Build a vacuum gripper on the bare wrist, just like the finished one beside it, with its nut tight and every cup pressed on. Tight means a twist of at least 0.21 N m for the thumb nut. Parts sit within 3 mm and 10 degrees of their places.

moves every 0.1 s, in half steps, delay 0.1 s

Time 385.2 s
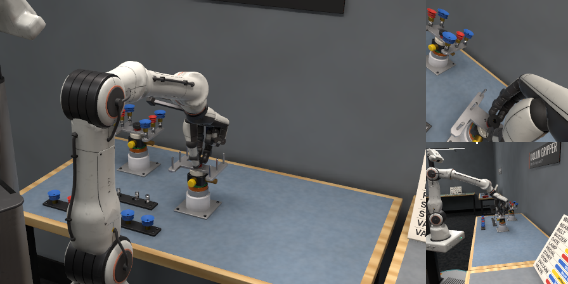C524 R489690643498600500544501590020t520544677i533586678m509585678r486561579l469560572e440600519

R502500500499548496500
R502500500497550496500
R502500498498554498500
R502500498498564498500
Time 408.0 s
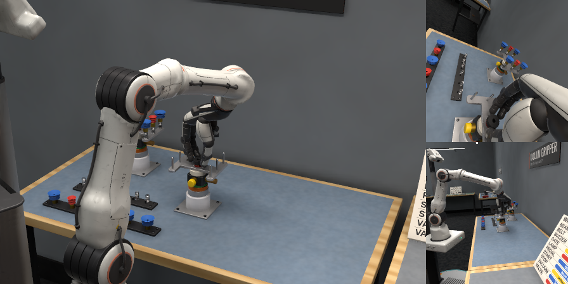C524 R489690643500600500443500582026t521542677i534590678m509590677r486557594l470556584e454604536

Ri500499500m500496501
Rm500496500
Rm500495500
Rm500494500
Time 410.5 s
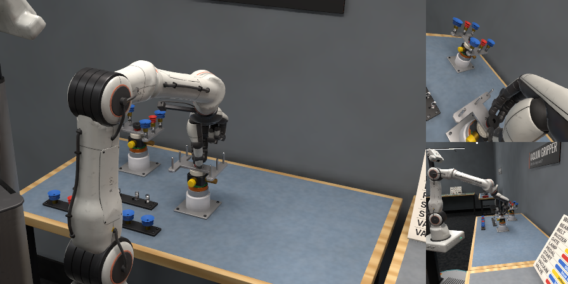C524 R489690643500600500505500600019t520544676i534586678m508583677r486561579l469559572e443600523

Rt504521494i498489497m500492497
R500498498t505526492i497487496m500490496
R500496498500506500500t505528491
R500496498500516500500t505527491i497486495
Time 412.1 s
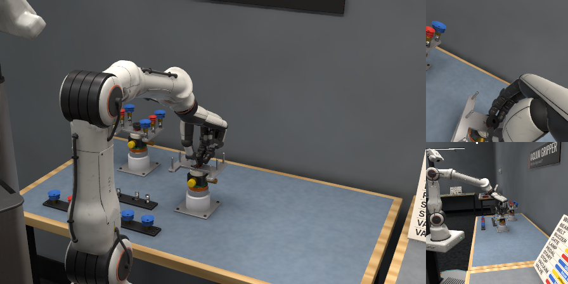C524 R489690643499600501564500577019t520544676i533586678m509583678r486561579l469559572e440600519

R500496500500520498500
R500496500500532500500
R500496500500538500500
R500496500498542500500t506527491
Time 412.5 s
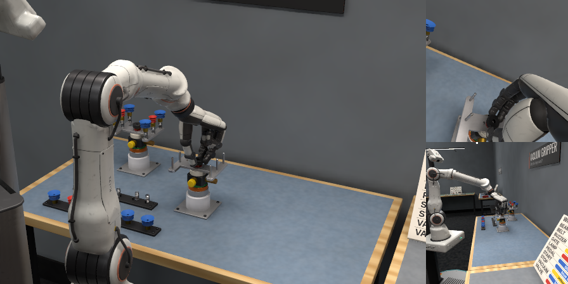C524 R489690643500600501576500565019t520544676i533586678m509584678r486561579l469559572e440600521

R500498500498542500500
R500498502500542500500
R500496502500542500500
R500496502498536498500
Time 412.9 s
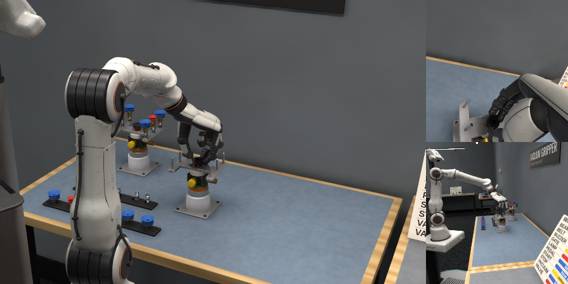C524 R489690643499600501593500538019t520544676i533586678m509584678r486561579l469559572e441601527

R502498502498524498500
R502498502498512500500t508528490
hold
hold
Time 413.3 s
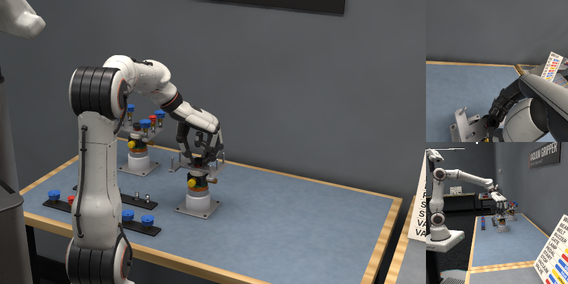C524 R489690643500600500597500523019t519544676i533585678m509584678r486561579l469559572e441601531

R502496500500508500500
R500496502500516500500
R500498502500524500500
R502496502500530500500
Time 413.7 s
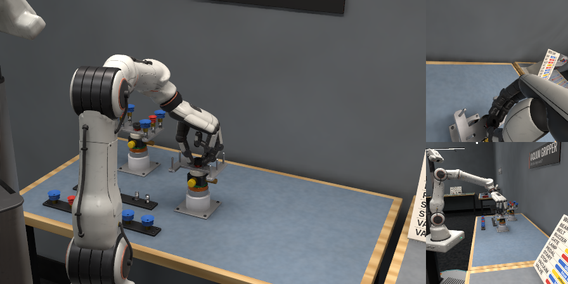C524 R489690643500600500598500518019t520544676i533585678m509584678r486561579l469559572e441602532

R502496502500534500500
R502496502500534500500
R502496502500528500500
R502496502500520500500
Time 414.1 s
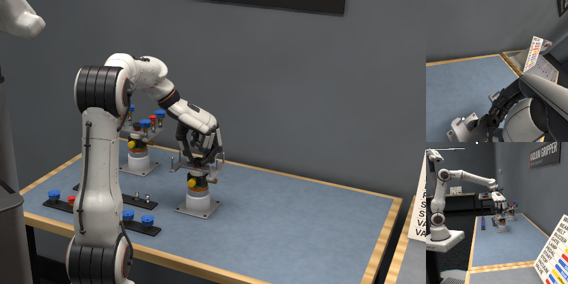C524 R488690643500600500600500492019t520544676i533585678m509584678r486561579l469559572e442604541

hold
hold
Rt509527491
hold
R502496502500502500500
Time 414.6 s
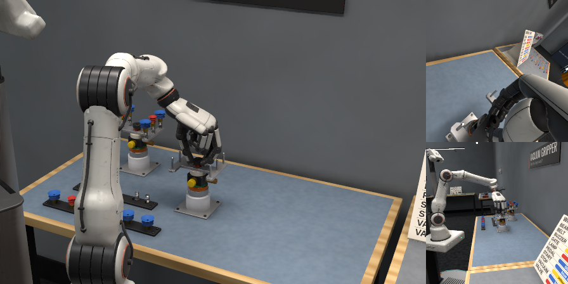C524 R488690643500600500599500486019t519544676i533585678m509584678r486561579l469559572e442604542

R502496502500508500500
R502498502500516500500
R502496502500524500500
R502496502500530500500
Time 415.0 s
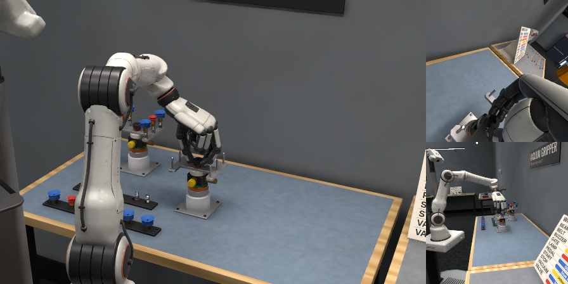C524 R488690643500600500597500475019t520544676i533585678m509584678r486561579l469559572e442605545

R502498502500534500500
R502498502500534500500t510527491
R502498502500528502500
R502498502500520502500
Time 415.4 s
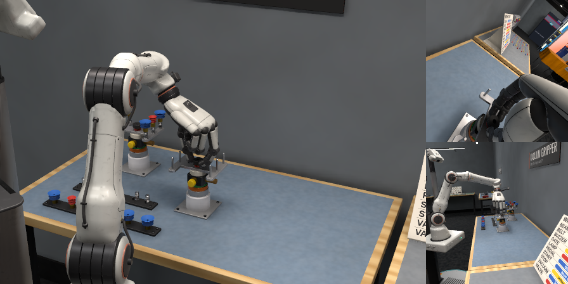C524 R488690643500600500588500453019t520544676i533585678m509585678r486561579l469559572e443608553

R502498502500510500500
R502498502500504500500
hold
hold
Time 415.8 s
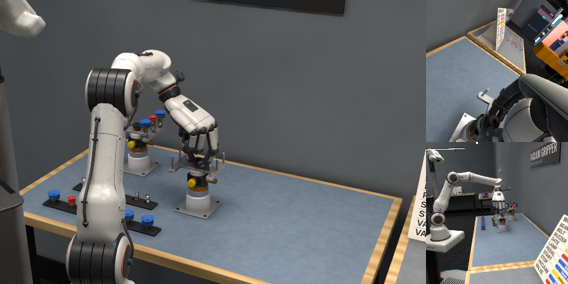C524 R488690643500600500586500450019t520544676i533585678m509585678r486561579l469559572e444609554

R502498502502510500500
R502498502502522500500
R502498502500532500500
R504498501500538500500
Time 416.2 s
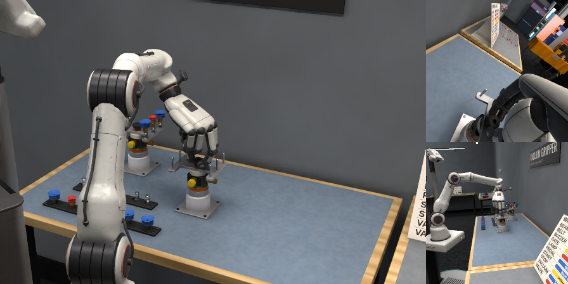C524 R488690643500600500578500438019t520545676i533585678m509585678r486561579l469559572e444611558

R504498501500534500500
R504498501500526502500
R504498499500514502500
R502498500500506500500
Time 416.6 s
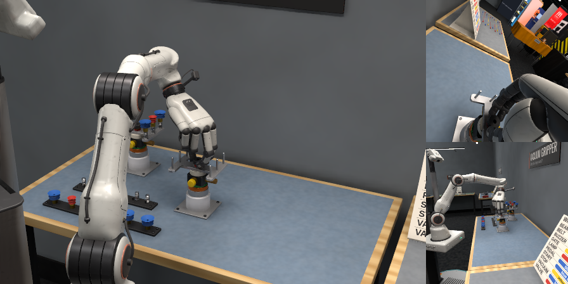C524 R488690643500600500566500425019t520545676i533585678m509585678r486561579l469559572e446615563

hold
Rt511527491m499487495
hold
R504498499502510500500
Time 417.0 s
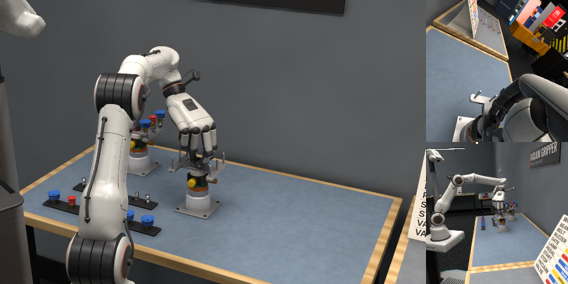C524 R488690643500600500565500424019t520545676i533585678m509585678r486561579l469559572e446615563

R504498499502520500500
R504498499500532500500
R504498499500538500500
R504498499500534500500
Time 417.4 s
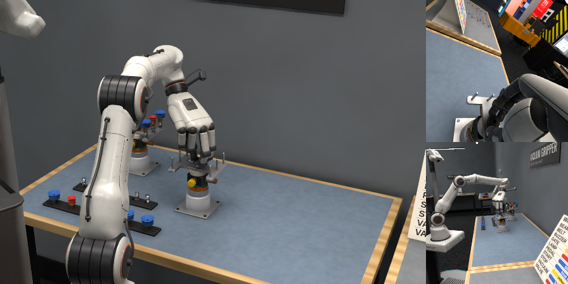C524 R488690643501600500549500413019t521545676i533585678m509586679r486561579l469559572e448618568

R504498497500524502500
R504498497500514502500
hold
hold
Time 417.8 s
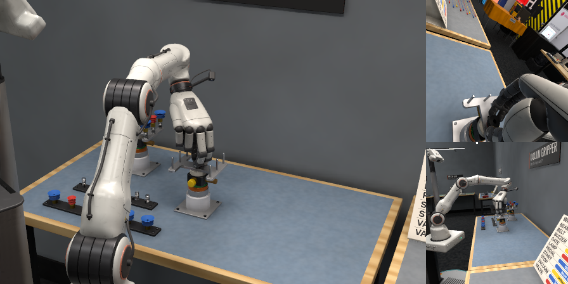C524 R488690643500600500539500408020t521545676i534585678m508586679r486561579l469559572e450620571

Rt508520494i498490497m499490496
Rt503507499i499496499m500496499
Rt500499500i500501500m500501500
R502498498i500501500
Rt501499500i500502500m500502500
Rt501498500i500502500m500502500
Rt501495500i500507500m500507500r500499502l500499502
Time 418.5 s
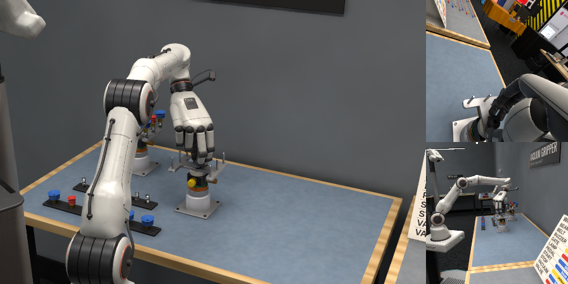C524 R488690643500600500539500408025t520542676i534588678m509589679r486561579l469559572e450621571

Rt501494500i500506500m500507499
Rt501497500m500505499r500497508l501497507
Rt501501500m500501499r500498505l501498505
Rr500496506l502497505
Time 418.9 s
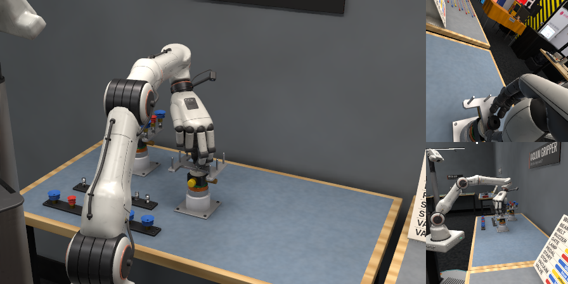C524 R489690643500600500538500408036t521537676i534594678m509595678r486558586l469556578e450621571

Rr500498505l501498504
Rr500498504
Rr500500503l500500502
Rr500501502l500501502
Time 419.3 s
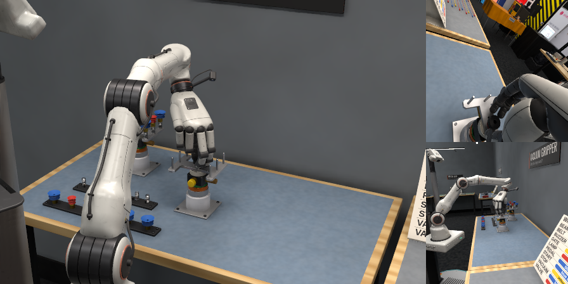C524 R489690643500600500538500408034t521539676i534594678m509595678r486556592l470555583e450621571

R500496498r500501502
R502490498500488500500r500501502l500501502
R501484496500474500500
R499486496502450500500
R499492496502430500500
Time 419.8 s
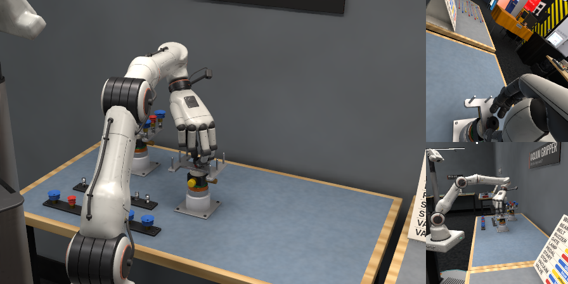C524 R489688643500600500551500414034t521539676i534594678m509595678r486557593l470556585e449619569

R500496498502416498500
R500496498502410498500
R500496498502408500500
R497496496502404500500
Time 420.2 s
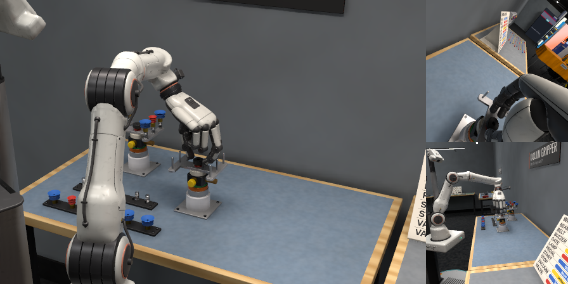C524 R489688643499600499595500469033t521539676i534594678m508594677r486557594l469556585e443606548

R499496496502402500500
R502500498504402499500m501502501
R502498498504406501500
R499494496504420501500
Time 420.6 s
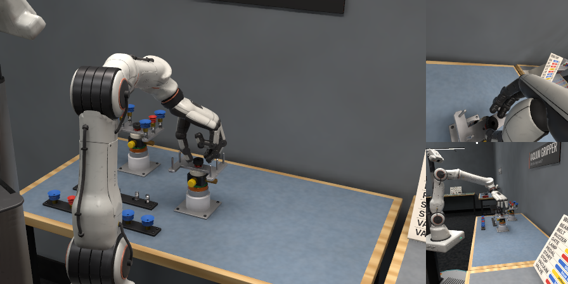C524 R489688643499600498594501533034t521539676i534594678m509594678r486557594l470556585e441602532

R501494496504434499500
R501496494504440499500
R501498496504444501500
R504496497504452501500
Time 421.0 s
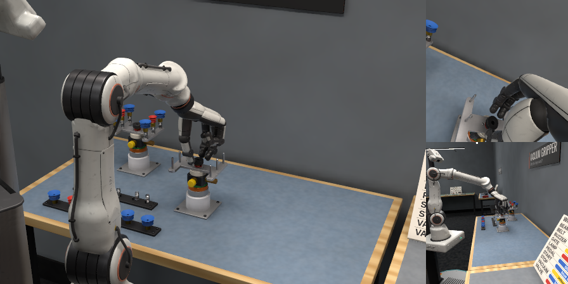C524 R488688643500600498562501578034t521539676i534594678m509594678r486557594l470556585e440600519

R504498497502456502500
R503498495502456502500
R504498497502454502500
R504498497502454502500
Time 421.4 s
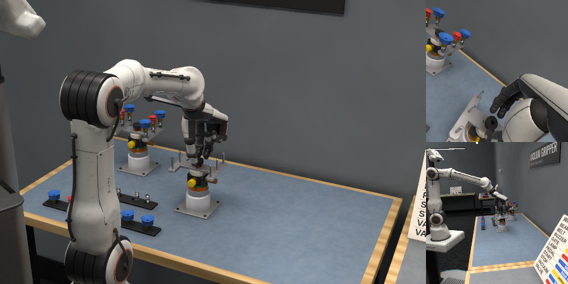C524 R489688643501600499532501595034t521539676i534594678m509594678r486557594l470556585e440600519

R502498498500456502500
R502500498500456502500
R502500500501454504500
R502498500501448504500
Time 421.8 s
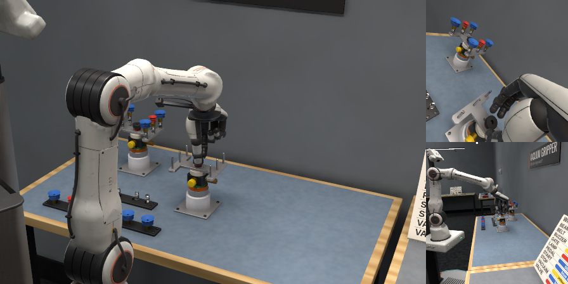C524 R489688643501600499498501600034t521539676i534594678m509594678r486557594l470556585e443600523

R502498500500442502500
R502498500500438502500
R502504498501442504500
R502512498501454504500
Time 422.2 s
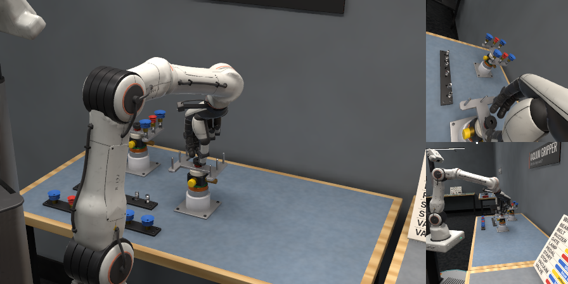C524 R489687643501600500459500591034t521539676i534594678m509594678r486557594l470556585e449602530

R502514498498470502500
hold
hold
R499496496500500502500
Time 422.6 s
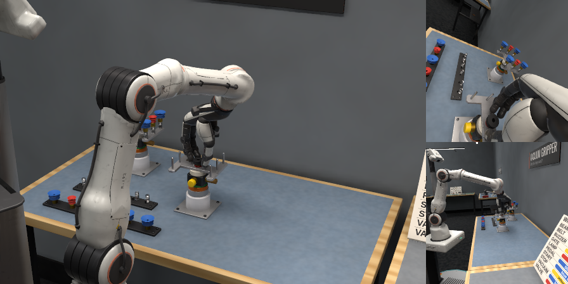C524 R489690643500600500444500583034t521539676i534594678m509594678r486557594l470556585e454604536

hold
hold
R500500498t500504500i500495500m500495500
R500502498
Ri500495500m500495500
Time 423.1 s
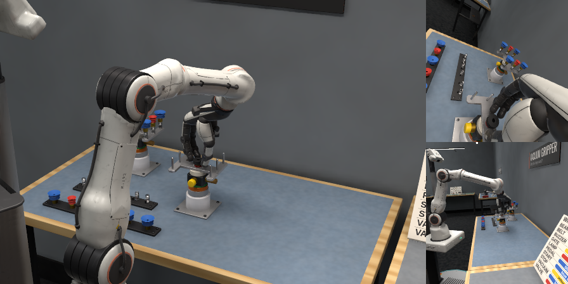C524 R489690643500600500443500582029t522541676i534591678m509591678r486557594l470556585e454604537

Rt500503500i500495500m500495500
Rt500503500i500499500m500495500
Rt500498500m500495500
Rt499500500i500498499m500499500
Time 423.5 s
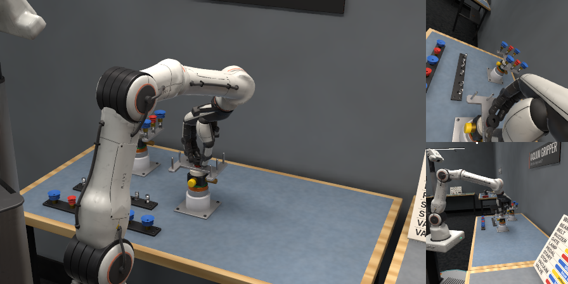C524 R489690643500600500443500582023t521542677i534589678m509586678r486557594l470556585e454604537

Rt501511498i499492498m500496498r500500498l500500498
Rt502521495i498488497m499491496r500500496l501500496
Rt502520494m499491496r500500496
Rt502520494i498487497m499490496r500500496l501501496
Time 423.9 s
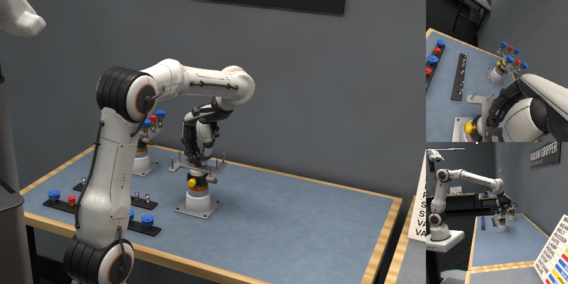C524 R489690643500600500443500582020t521545676i534587678m508584678r486557590l470556581e454604537

R500498498500506500500t502521494i498487496r500500496l501501496
R500498498500512500500m500490496r500501496
R499498496500520500500t502522493i497487496r500501496l500501497
R499498496500524498500r500501496l500501497
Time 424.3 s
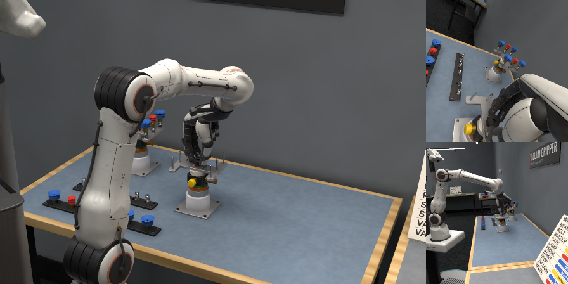C524 R489690643499600499451500587019t520545676i534586678m509584678r486557585l470557577e452603535

R499496496502522498500t504524492i497487495m499489495r500501496l500501497
R500496498502516500500t505526491i497486495m499488494r500501497l500501497
Rt507527491m499487494r499501497
R502496498t508528491i497486495m500486494r499502498l499501498
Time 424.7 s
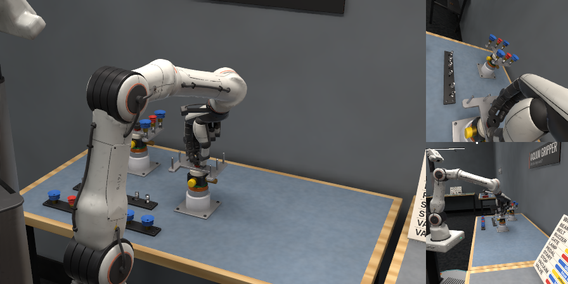C524 R489690643499600500461500592019t517545676i534585678m508584678r486558581l470559573e450602532

R502496498500502498500m500487494
Rr500502499
hold
hold
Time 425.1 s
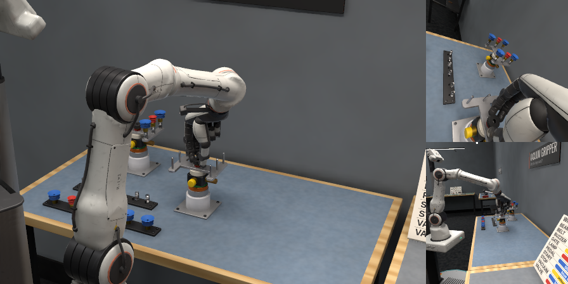C524 R489690643500600499462500592019t518545676i534585678m509584678r486560579l468559572e450602532

R502496498500506500500t509528490i497485495r499501500l501500500
R500496500500514500500
R500496500502520500500
R502496498502524500500
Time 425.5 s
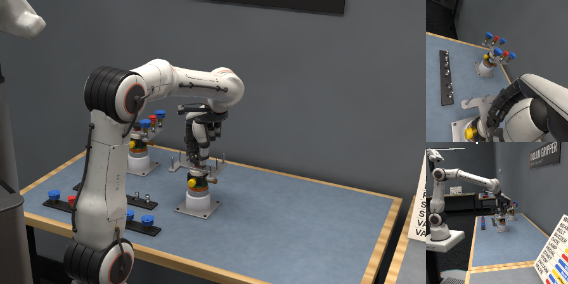C524 R489690643499600500470500595018t517545676i534585678m509584678r485561580l469559572e448602530

R502496498500522500500t511529491
R502496498500518498500
hold
hold
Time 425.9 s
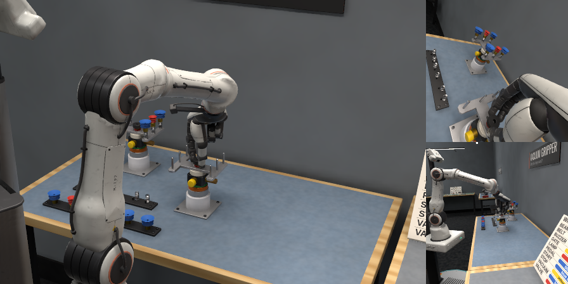C524 R489690643500600500481500598018t517545676i534585678m509584678r485561580l469559572e446601527

Rt513528490
hold
R502498498500504500500
R502498498500508500500
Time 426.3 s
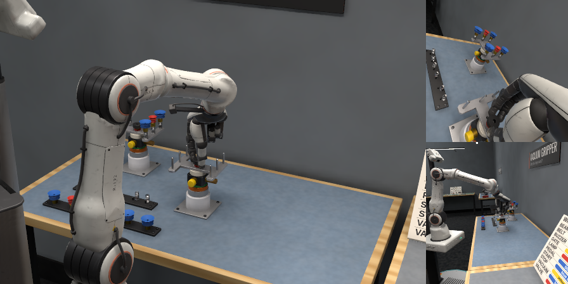C524 R489690643500600500481500598018t517545676i534585678m509584678r485561580l469559572e446601527

R502498498500514500500t514529490i496484494
R502498498500522500500
R500498498500526500500
R500498498502522498500
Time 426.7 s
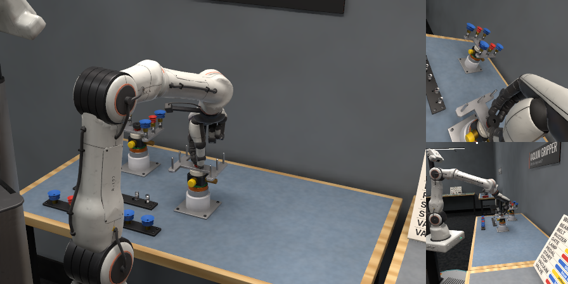C524 R489690643499600500494500600018t518545676i534585678m509584677r485561580l469559572e445601525

R500498498502518498500
hold
hold
Rt515529490
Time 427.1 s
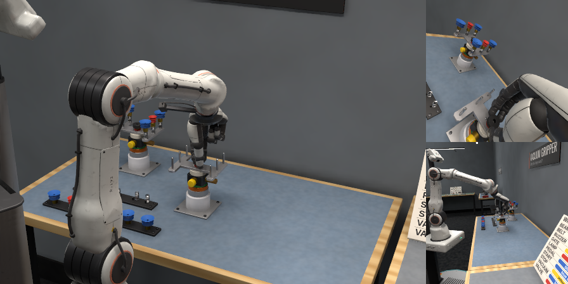C524 R489690643500600500501500600018t518545676i534585678m509584677r485561580l469559572e443600523

hold
R500498500500504500500
R502498500500508500500
R502498500500514500500t516530490m499488495
R502498500500522500500
R500498500500526500500
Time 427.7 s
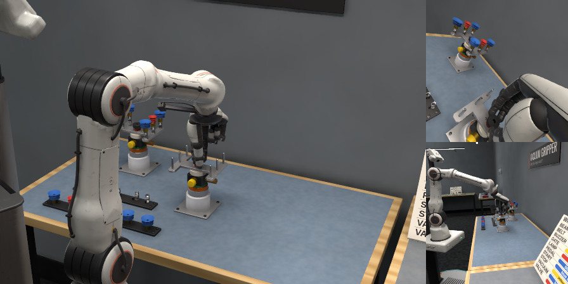C524 R489690643499600500508500600018t518545676i534585678m508583677r485561580l469559572e442600522

R500498500500524498500
R500498498500518498500
Rt517530490i496483494m500490496
R500498500500506500500
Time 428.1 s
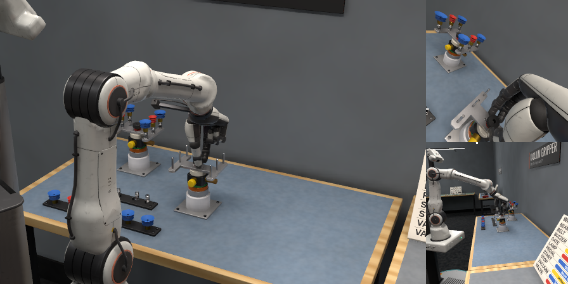C524 R489690643500600500522500598018t518545676i534585678m508583677r485561580l469559572e441600520

hold
hold
R498498498500508500500t518531489
R498498498500514500500
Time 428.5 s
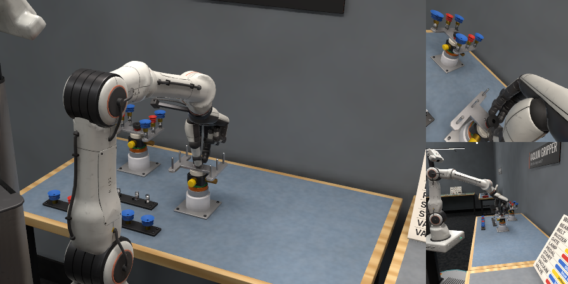C524 R489690643500600500523500597018t518544676i534585678m508582677r485561580l469559572e441600520

R496498499500522500500
R496498499500526500500
R496498499500522500500
R496498501500518500500
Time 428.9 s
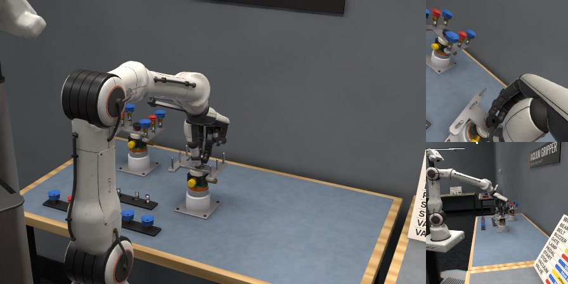C524 R489690643500600500537500593018t518545676i534586678m508582677r485561580l469559572e440600519

hold
R496498501500506500500
hold
hold
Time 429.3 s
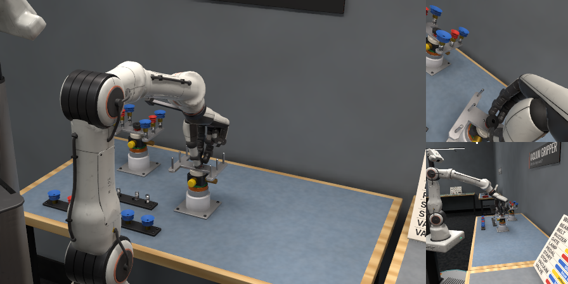C524 R489690643500600500542500591017t517545676i534585678m508581677r485561580l469559572e440600519

R496498501498508500500
R496498501498516500500
R496498501500522500500
R496498501500526500500i497482493m500493497
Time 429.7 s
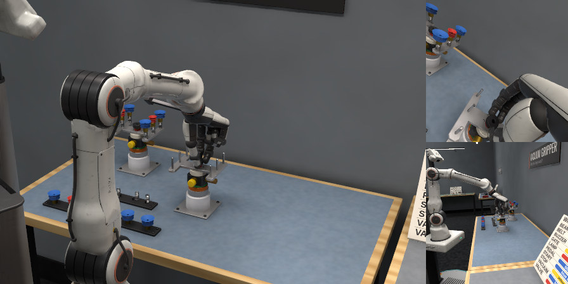C524 R489690643500600500548500588017t517545676i534585678m508581677r485561580l469559572e440600519

R496498501500524500500
R496498501500520500500
hold
hold
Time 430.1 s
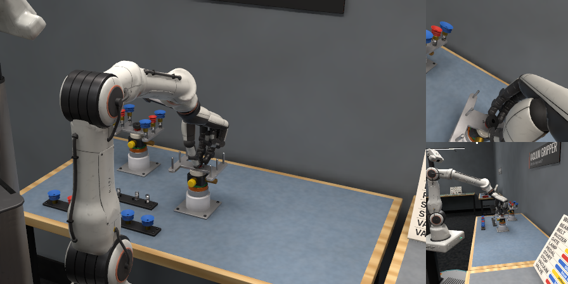C524 R489690643500600500560500580016t516545676i535585678m508581677r485561580l469559572e440600519

hold
R496498501500510500500i495481493
R496498501500516500500
R496498501500522500500
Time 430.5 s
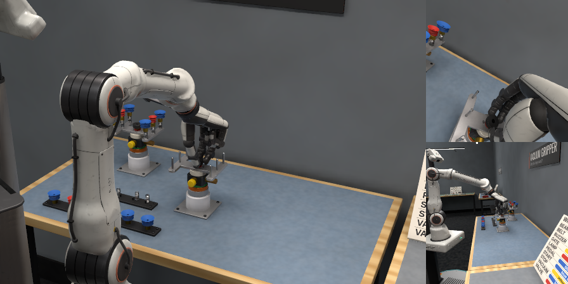C524 R489690643500600500562500578016t516545676i535585678m508581677r485561580l469559572e440600519

R496498503500528500500
R498498502500526500500
R498498502500518500500
R498498502498512500500
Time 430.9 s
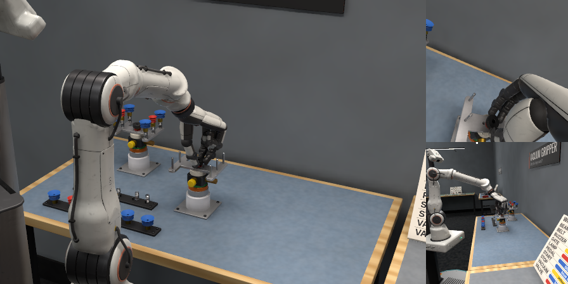C524 R489690643500600501574499568016t514545676i534585678m509581677r485561580l469559572e440600520

hold
hold
R498498500500502500500t514523493i497486495m500495498
Rt506508498i499495498m500498499
Rt500499500i500501500m500501500l500500501
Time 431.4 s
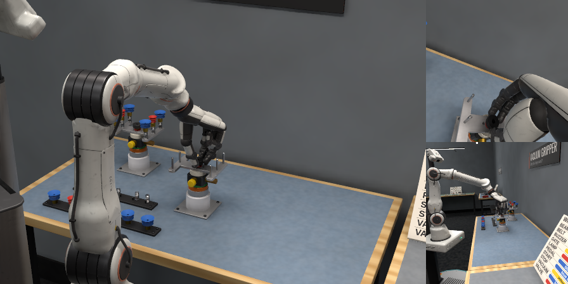C524 R489690643500600500575500566017t513545676i535585678m509581677r485561580l469559572e440600521

Rt501498500m500501500l500500501
Rt502498500i500502500m500502500l501500500
Rt503498500i500503500m500502500l500500499
Rt503496500i500506500m500508500r500499502l501499501
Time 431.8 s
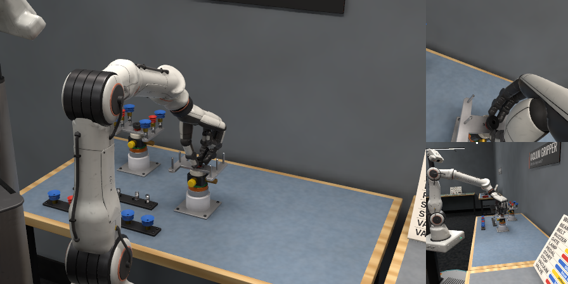C524 R489690643500600500576500565022t512542676i535587678m509584677r485561580l468559572e440600521

Rt506494501i499507500m500512500r500500505l500499502
R500498498t506496501r501497508l501499506
Rt505500501m500504501r500499504l502496506
Rr501496506l502498507
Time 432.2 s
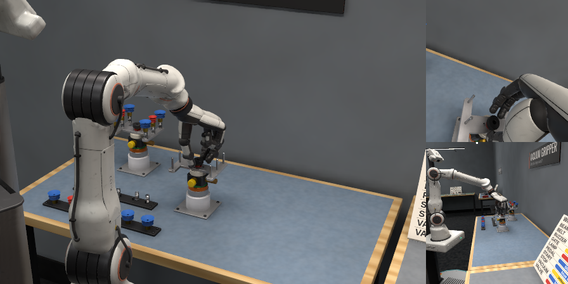C524 R489690643500600500576500565036t518537676i534594678m509595677r486560585l468558575e440600521

Rm500499500r500498505l501499505
Rt501501500l500501504
Rr500500503l500500503
Rr500501502
